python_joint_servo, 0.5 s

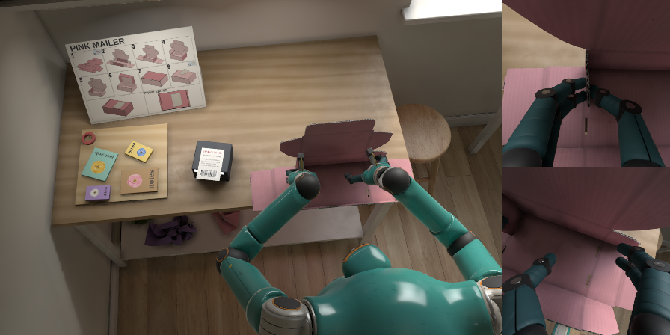R joints 40 19 -29 114 17 -99 114, 500 -79 905, 56 12 -82, 36 -93 11, 90, tips 0 -54 146, 12 53 147, -12 53 147. L joints 42 29 -38 106 21 -90 140, 524 119 853, 55 -2 -83, -4 -100 0, 0, tips 0 9 144, 12 -5 146, -12 -3 146. Torso joints 487. Base. Camera -128 297 2286, 44 -2 -90, -9 -100 -3
right.servo_j([0.694, 0.338, -0.501, 1.987, 0.298, -1.725, 1.993])
right.gripper.move(0.090)
right.move_thumb(0.000, -0.054, 0.146)
right.move_index(0.012, 0.053, 0.147)
right.move_middle(-0.012, 0.053, 0.147)
left.servo_j([0.740, 0.510, -0.660, 1.851, 0.366, -1.564, 2.447])
left.gripper.move(0.000)
left.move_thumb(0.000, 0.009, 0.144)
left.move_index(0.012, -0.005, 0.146)
left.move_middle(-0.012, -0.003, 0.146)
torso.move(0.487)
base.move(0.000, 0.000, 0.000)

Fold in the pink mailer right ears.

right.servo_j([0.635, 0.532, -0.357, 2.008, 0.692, -1.613, 1.590])
right.gripper.move(0.100)
right.move_thumb(0.000, -0.060, 0.146)
right.move_index(0.012, 0.058, 0.147)
right.move_middle(-0.012, 0.058, 0.147)
left.servo_j([0.735, 0.508, -0.665, 1.837, 0.367, -1.555, 2.444])
left.move_thumb(0.000, -0.019, 0.126)
left.move_index(0.012, 0.016, 0.134)
left.move_middle(-0.012, 0.022, 0.131)
